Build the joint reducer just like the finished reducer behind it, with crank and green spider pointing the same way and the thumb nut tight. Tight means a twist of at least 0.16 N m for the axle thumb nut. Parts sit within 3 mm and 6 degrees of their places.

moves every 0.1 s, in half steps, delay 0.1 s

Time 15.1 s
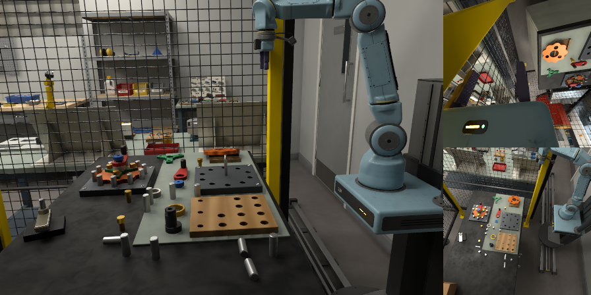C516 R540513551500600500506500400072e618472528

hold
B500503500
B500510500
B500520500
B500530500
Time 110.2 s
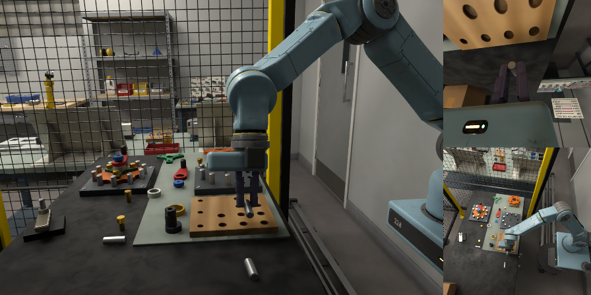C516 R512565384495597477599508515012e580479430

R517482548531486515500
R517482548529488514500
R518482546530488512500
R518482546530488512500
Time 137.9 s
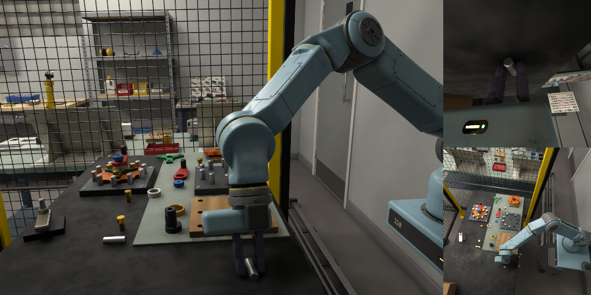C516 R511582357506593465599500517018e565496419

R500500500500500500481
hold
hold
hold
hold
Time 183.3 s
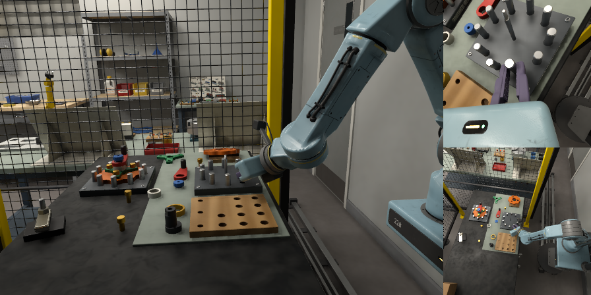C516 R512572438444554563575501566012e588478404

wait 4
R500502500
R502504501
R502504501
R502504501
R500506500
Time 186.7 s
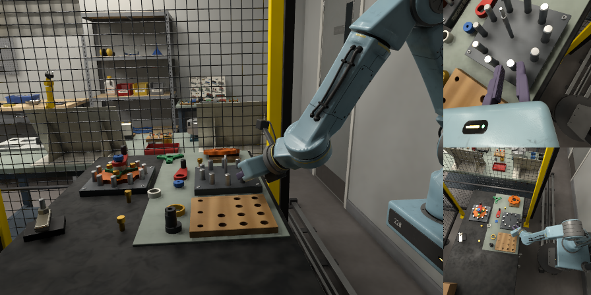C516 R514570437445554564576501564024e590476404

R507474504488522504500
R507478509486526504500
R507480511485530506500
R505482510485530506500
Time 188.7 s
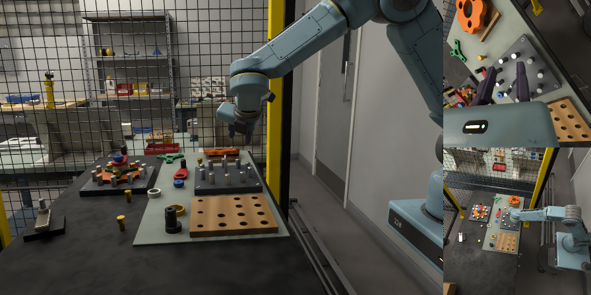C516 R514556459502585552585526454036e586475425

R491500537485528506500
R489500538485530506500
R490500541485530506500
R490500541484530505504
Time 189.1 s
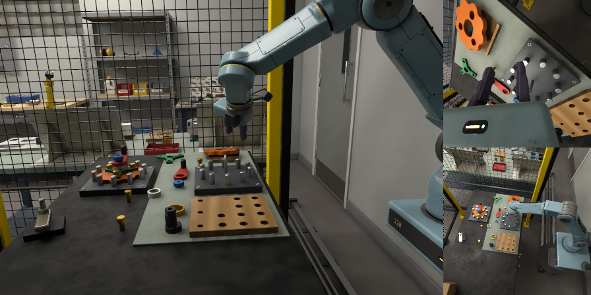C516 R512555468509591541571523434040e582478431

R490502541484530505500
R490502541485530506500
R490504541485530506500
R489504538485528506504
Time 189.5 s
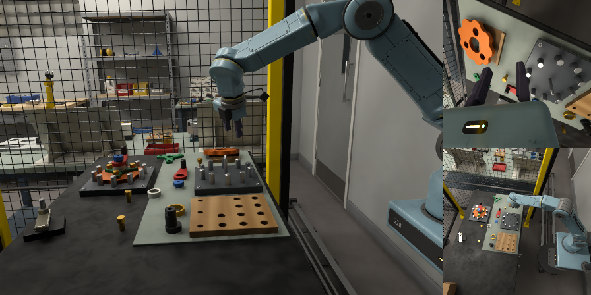C516 R510556476513595528553517417044e578482439

R488506540485530506500
R488506542485530506500
R487508544485530506500
R486512546485530506500
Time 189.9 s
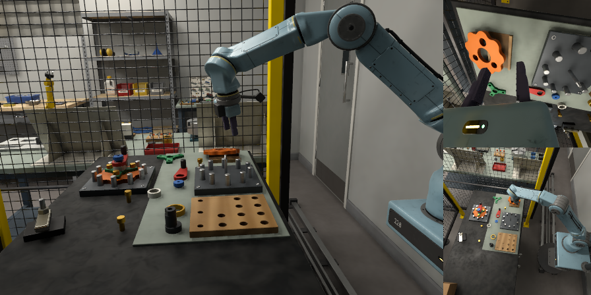C516 R508557486514598514533509406048e573487448

R483516549483530507500
R482520551483528507503
R482522551485528506500
R480522550485530506500
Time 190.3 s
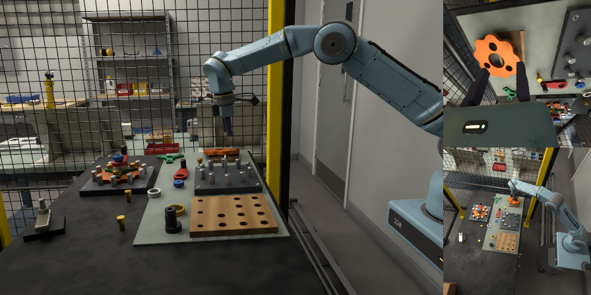C516 R504561496511599500511498401051e569496459

R482524551485530506500
R484526554485530506500
R484528552485530506500
R486530548485526506500
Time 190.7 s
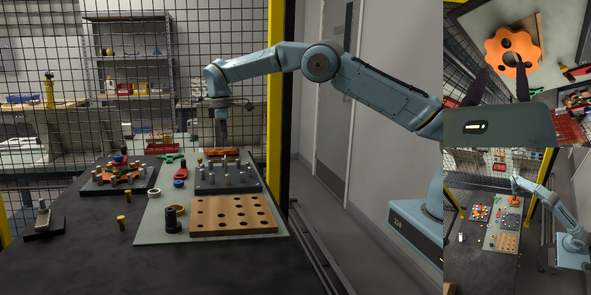C516 R500567508506599487489487401051e566509471

R491536533490520505505
R494542517492514504500
R496538501
R499532497500502500497
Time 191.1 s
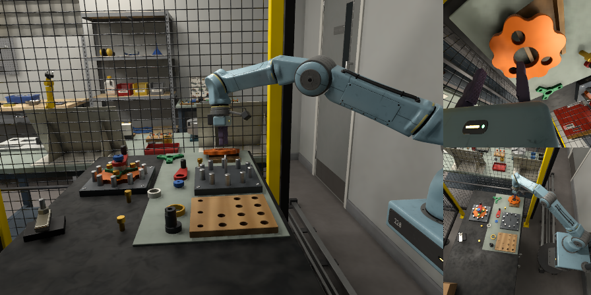C516 R498575512502598480479481404056e565516477

R500520494
R501512496
hold
R500502500
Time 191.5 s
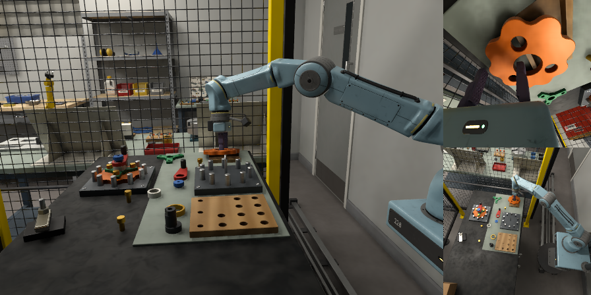C516 R499578511502598481478481404053e565516476

hold
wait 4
R500500500500500500503
hold
R501500503500500500492
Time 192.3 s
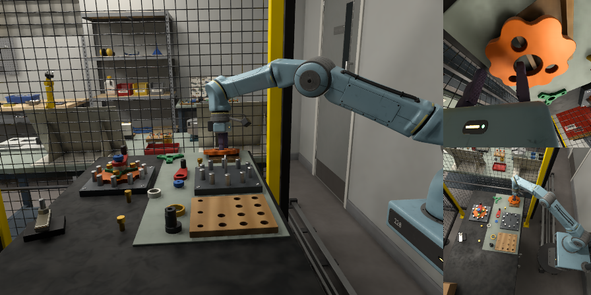C516 R499578511502598481478481404056e565516476

R501502504
R501502504500500500491
hold
R500500500
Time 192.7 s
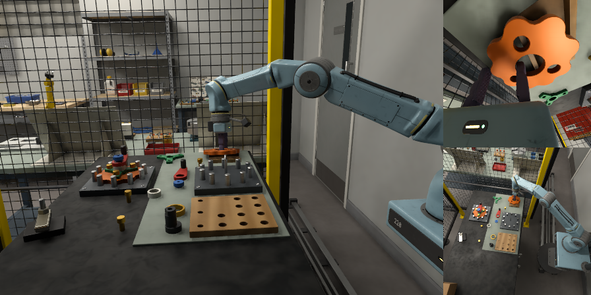C516 R499579512502598481478481404046e565516477

hold
R500502500500500500460
R500500500500500500460
R500500500500500500460
hold
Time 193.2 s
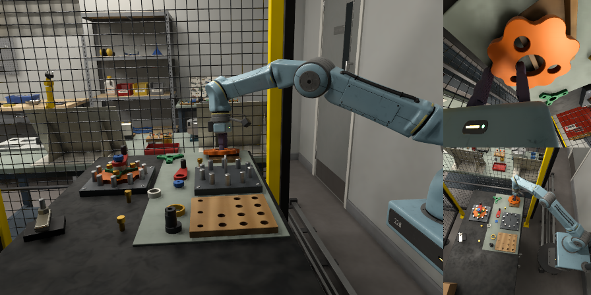C516 R499579512502598481478482404041e565516477

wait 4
R500498500
R500496500
R500492500
R500488500
R501486498
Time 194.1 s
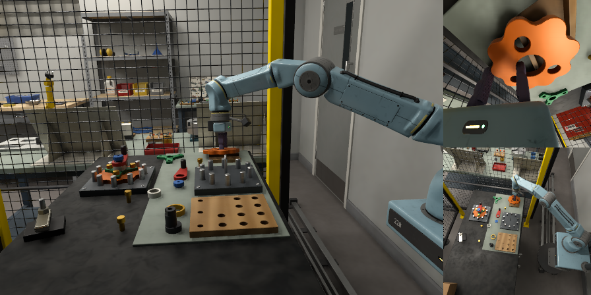C516 R499578512502598481478482404040e565516476

R501488498
R500490500
hold
R502496501
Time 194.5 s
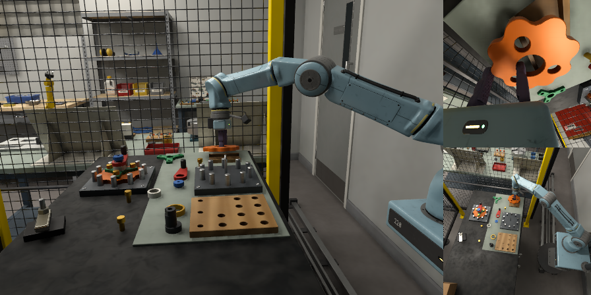C516 R499576512502598481478482404040e565515476

hold
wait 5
R500498500
R500496500
R500492500500498500500
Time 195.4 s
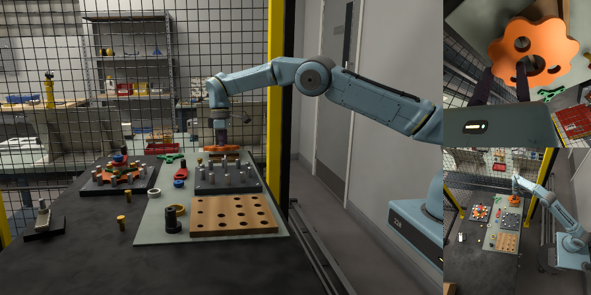C516 R499575512502598481478482404040e565515476

R500488500
R500484500499496502500
R501480498499496502500
R501474498502496501500
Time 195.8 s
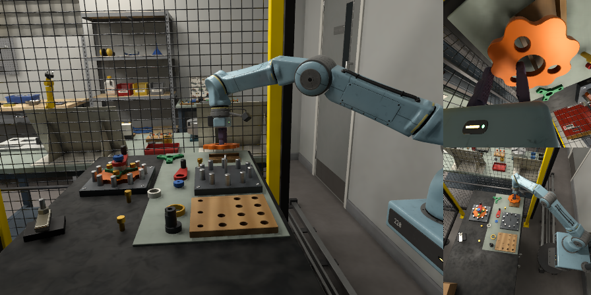C516 R499573512502598481481482404040e565514476

R501472496502494501500
R500470494502492501500
R501470490502490501500
R500474483502490501500
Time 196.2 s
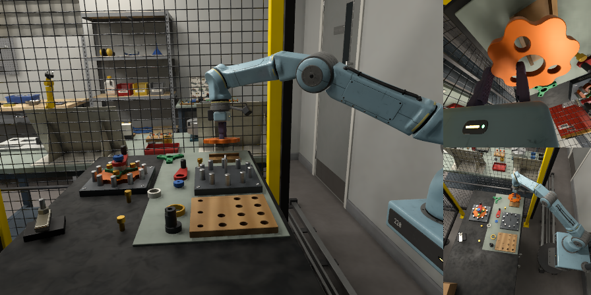C516 R499567511502598483485483403040e566511475

R499478478504488501500
R500480477504488501500
R501484473504488501500
R502488471504488501500
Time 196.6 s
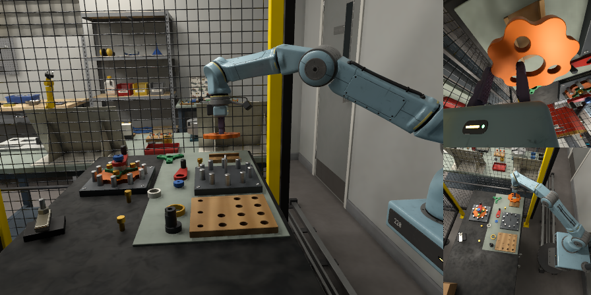C516 R499563506503599486494486401040e567506470

R500490470504488501500
R501492473502488501500
R499494472502488501500
R500494470504488501500
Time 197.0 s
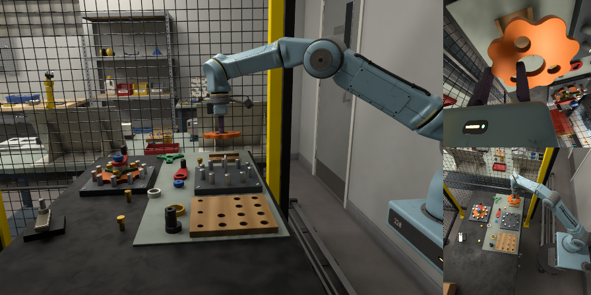C516 R499561500503599488504488401040e568501466

R498492470503488503500
R498492468504488501500
R498490468504488501500
R498490468502488501500
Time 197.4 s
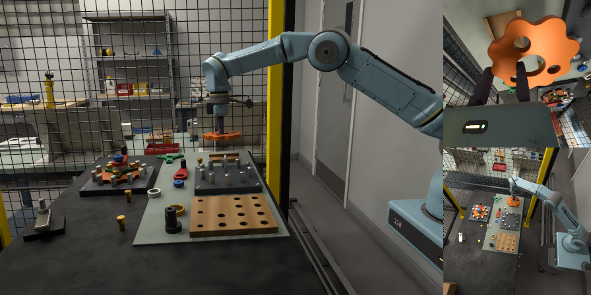C516 R498560494503600492513492401040e569497461

R500490470502490501500
R501494473502490501500
R502496469504490501500
R502496469502492501500
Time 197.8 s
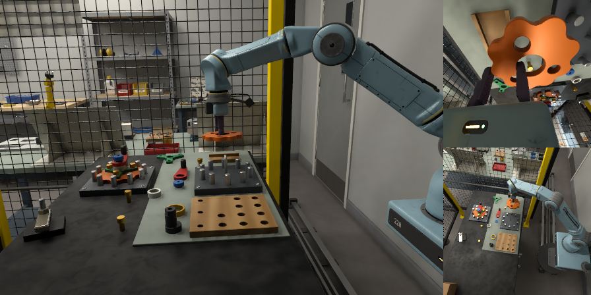C516 R498559487502600494521493402040e571493457

R500494468502492501500
R500496470502492501500
R500496468502492501500
R503498467502494501500
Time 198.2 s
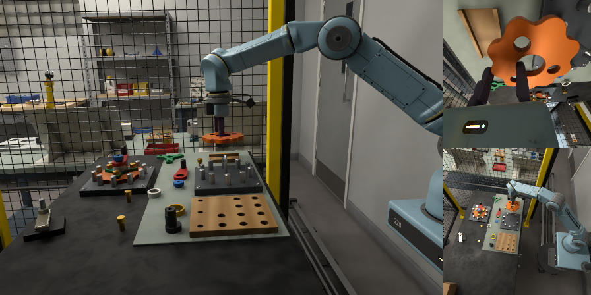C516 R498558480502600496527496404040e572490453

R500498468502494501500
R500496468
R500494470500496500500
R502496471502494501500
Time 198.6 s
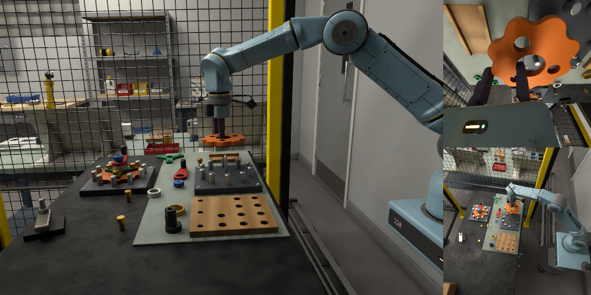C516 R499558474502600497530497405040e573488449

R502500469502494501500
R502500469500496500500
R500498468500496500500
R500498468502496501500
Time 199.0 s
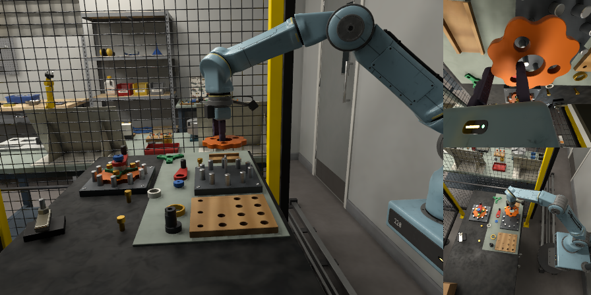C516 R499558467501600498534498406040e574486445

R500498468502496501500
R500498470502494501500
R502500471500494500500
R502500469500496500500
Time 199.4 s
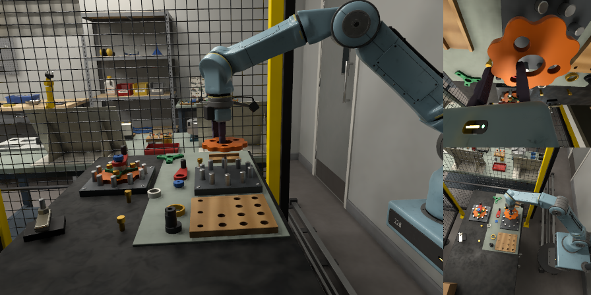C516 R499558460501600500538500407040e575485442

R502502469500496500500
R501514479
R501524492500498500500
R499528497
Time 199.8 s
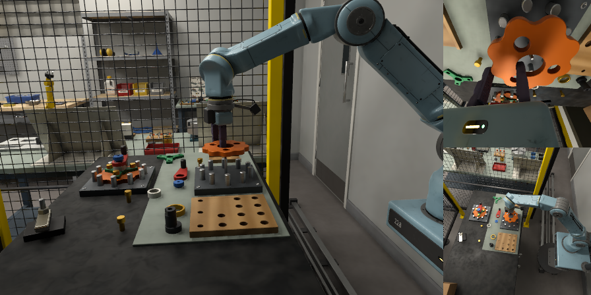C516 R499561455501600500540500408040e575485440

R499526497
R501522498
R503518499
R500514500
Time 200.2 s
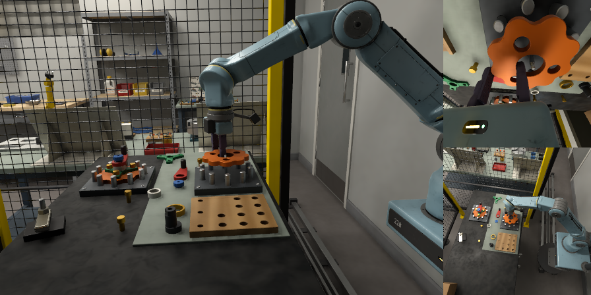C516 R499566455501600500540500408040e573486440

R500510500
R500506500
R500502500
hold
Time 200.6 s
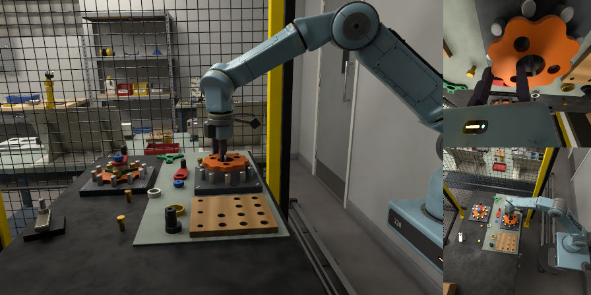C516 R499568455501600500540500408040e573487440

R500500500
hold
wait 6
R500500500
R500502500
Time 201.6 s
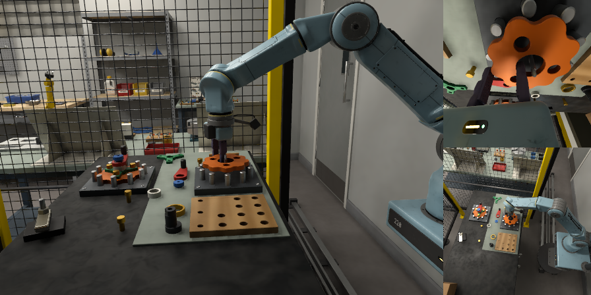C516 R499569455501600500540500408040e573487440

R500504500499500502500
hold
R502502501
R500502500
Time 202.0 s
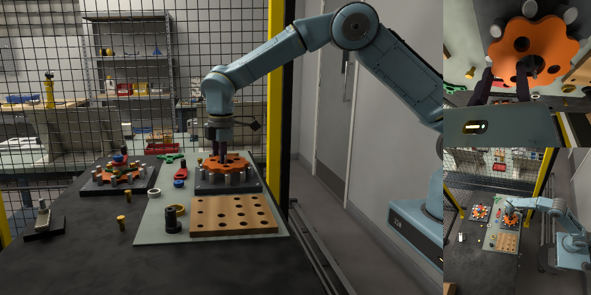C516 R499570455500600500540500408040e573487440

R500504500
hold
R500500500
hold
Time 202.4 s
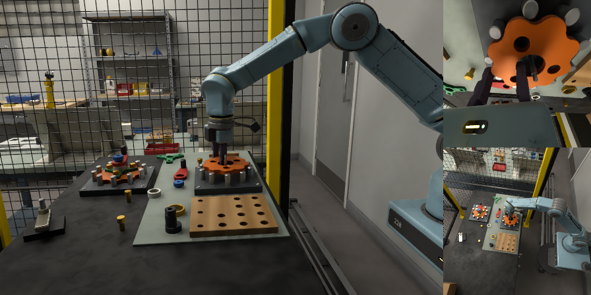C516 R499571455500600500540500408040e572487440

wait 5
R500500500
hold
R500502500
R502502501
R503504499
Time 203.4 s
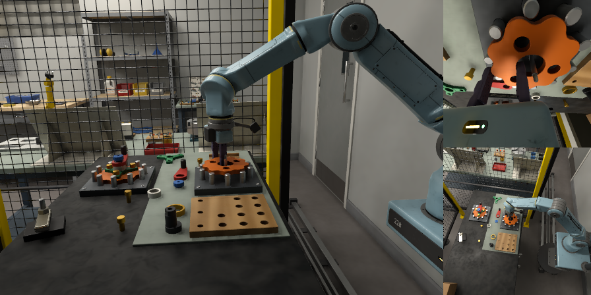C516 R499571455500600500540500408040e572487440

R503506499
R500508500
R499510502
R500510500
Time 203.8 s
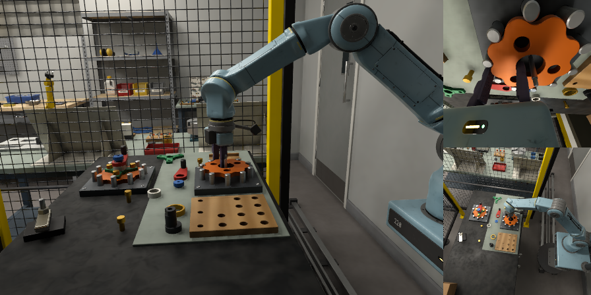C516 R499573455500600500540500408040e572488441

R500508500
R500506500
R500506500
R500506500
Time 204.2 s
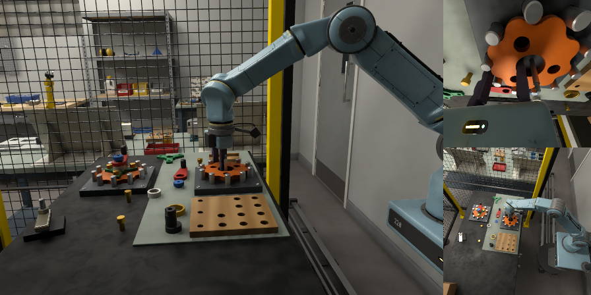C516 R499575455500600500540500408040e571489441

R500504500
R500502500
hold
R500500500
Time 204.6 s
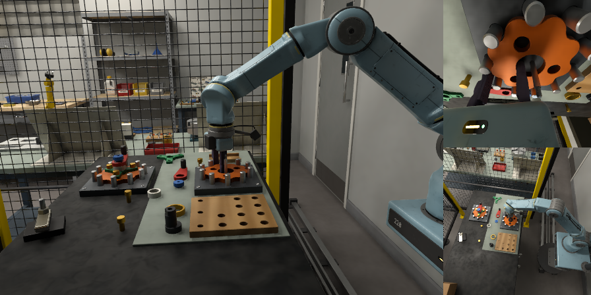C516 R499576455500600500540500408040e571489441

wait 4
R500502500502500501514
R500502500502500501507
hold
hold
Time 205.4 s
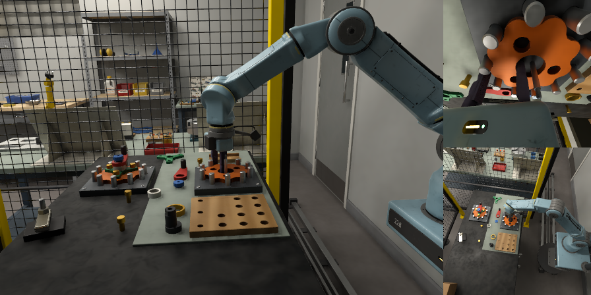C516 R499576455500600501540501408048e571489440

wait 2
R501496498
R502490494
R501480496
R499472497
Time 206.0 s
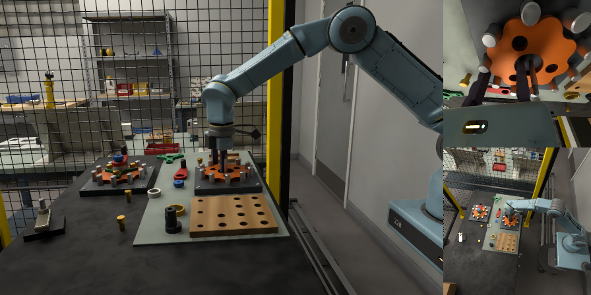C516 R499574454500600501540501408048e572488440

R498462499
R499452497
R498444493
R493446483498502499504
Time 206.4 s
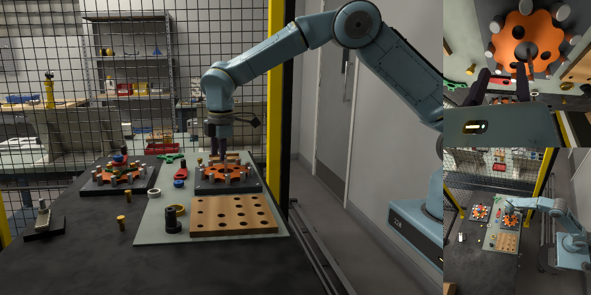C516 R499564454500600501540501408048e574485439

R481470464498504499500
R472494446500504500500
R467508436500504500500
R468508434500504500500
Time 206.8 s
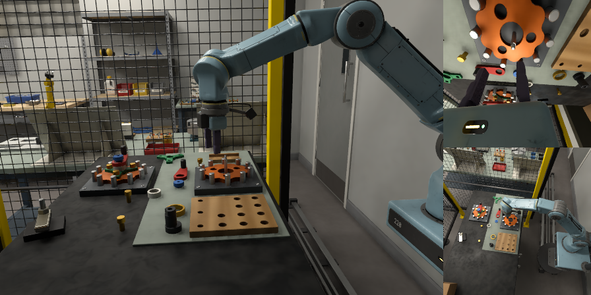C516 R493561443500600500537500407052e572488434

R467506436500504500500
R467508431500506500500
R469510430
R471512431500504500500
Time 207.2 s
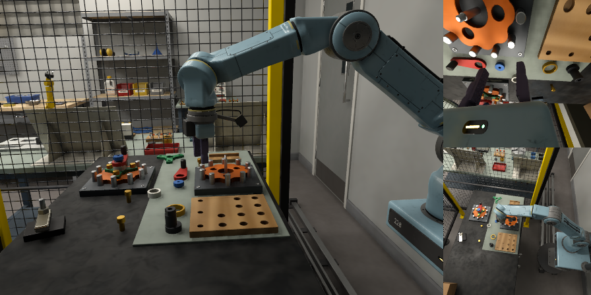C516 R486562428500600500534500406052e566494427

R472514433500504500500
R472516433
R472520435498502499500
R472524435
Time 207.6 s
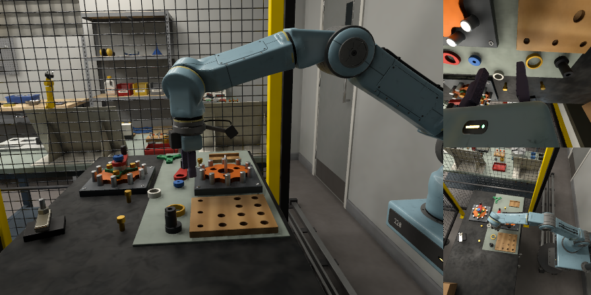C516 R480566414500600500532500405052e561503420

R475528438
R478530440
R484534454
R489540471
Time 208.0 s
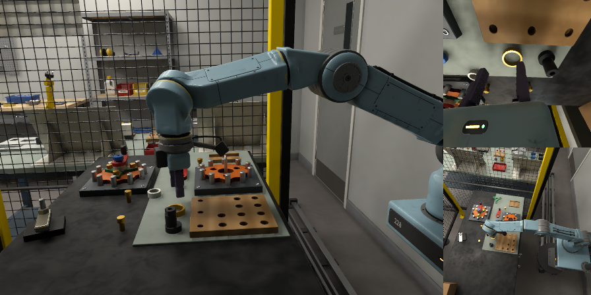C516 R476572402501600500532500405052e556513413

R494536487
R498532495
R499524497
R500512500
